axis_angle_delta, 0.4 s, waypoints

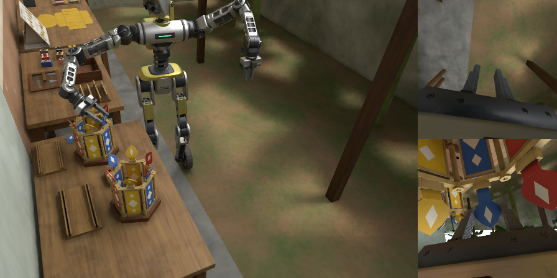R 517 -425 264, 48 68 -56, -81 59 1, 53. L 452 393 340, 1 0 -100, -7 100 0, 30. Base. Camera 1920 -434 1233, -72 30 -63, 34 94 5

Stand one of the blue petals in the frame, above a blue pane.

right position: 0.0 0.0 -0.2; gripper: 4.8
